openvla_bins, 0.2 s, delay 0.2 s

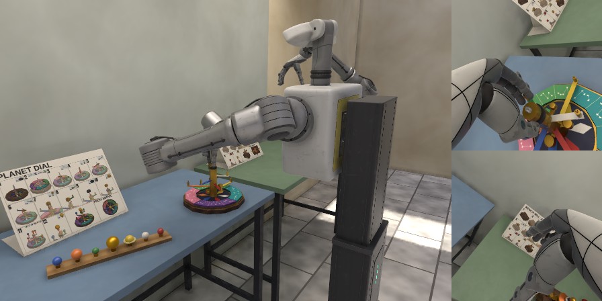R 337 -349 1635, 1 97 26, -80 -14 59, 104, tips 9 -10 133, 25 112 135, 7 113 135, -11 113 131. L -60 54 1438, 2 96 27, 25 26 -93, 38, tips 14 -23 134, 26 -78 135, 7 -78 135, -11 -44 71. Base. Camera 611, -1 -97 -26

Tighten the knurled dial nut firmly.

128 128 128 128 128 128 255 128 128 128 128 128 128 128 128 128 128 128 128 128 128 128 128 92 118 48 128 125 128 128 131 128 128 129 128 128 128 128 128 128 128
